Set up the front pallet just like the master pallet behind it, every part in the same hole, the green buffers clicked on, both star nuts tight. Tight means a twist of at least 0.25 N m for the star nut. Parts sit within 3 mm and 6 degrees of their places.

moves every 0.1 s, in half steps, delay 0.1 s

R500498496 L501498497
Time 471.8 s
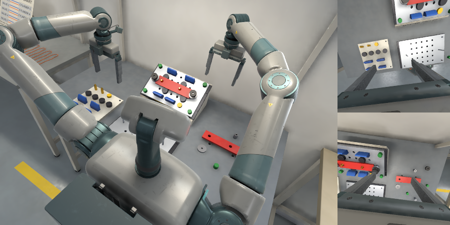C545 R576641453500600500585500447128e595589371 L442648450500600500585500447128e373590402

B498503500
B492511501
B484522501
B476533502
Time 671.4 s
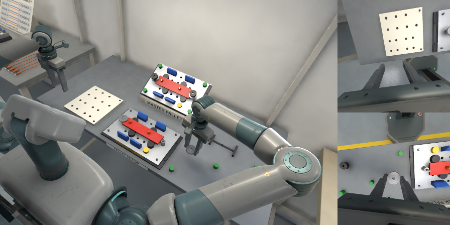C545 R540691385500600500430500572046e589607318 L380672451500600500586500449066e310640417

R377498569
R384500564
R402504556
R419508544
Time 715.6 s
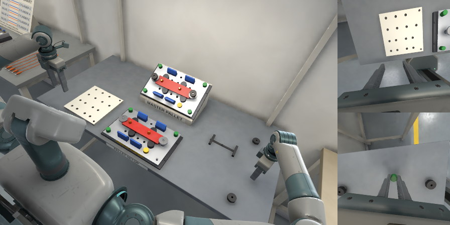C545 R619706363500600501428500430022e601637279 L380672451500600500586500449066e310640417

R367466514
R361480517
R357492517
R357496517
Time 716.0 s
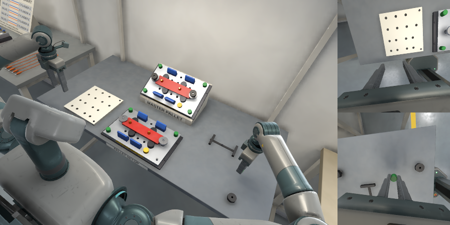C545 R596698366501600500428501430022e601633281 L380672451500600500586500449066e310640417

R357498517e499484548
R357498517e498482560
R357498517e495480570
R357500517e493480579
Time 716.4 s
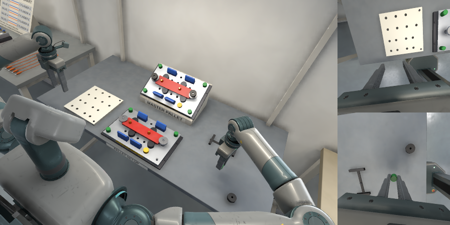C545 R573698369501600500428501430022e601631290 L380672451500600500586500449066e310640417

R357500517e490480587
R357500517e485476596
R357500517e477476608
R357498517e471476615
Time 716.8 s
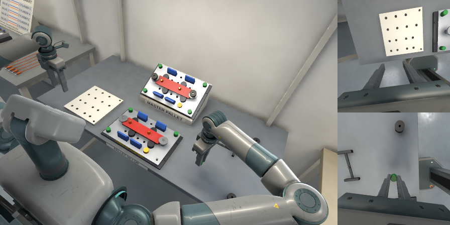C545 R550698372501600500428501430022e598627305 L380672451500600500586500449066e310640417

R359498516e463476621
R360500515e456474624
R365502515e451476622
R375502513e444482618
